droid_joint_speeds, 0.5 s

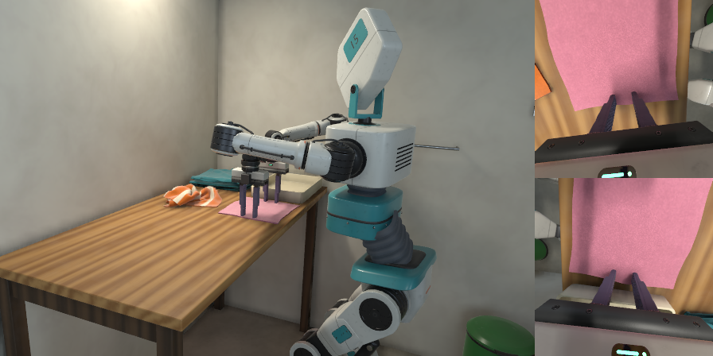R joints 98 28 -104 91 -83 80 -42, 491 -121 816, 0 0 -100, 98 22 0, 37. L joints 99 27 -104 99 -83 79 -7, 448 92 816, 0 0 -100, -98 -21 0, 37. Torso joints 264. Base. Camera -400 1242 1290, 54 -81 -23, -82 -56 4

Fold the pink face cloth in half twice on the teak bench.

[0.00, 0.00, 0.00, 0.00, 0.00, 0.00, 0.00, 0.75, 0.00, 0.00, 0.00, 0.01, 0.00, 0.00, 0.00, 0.75, 0.000, 0.000, 0.000, 0.000]
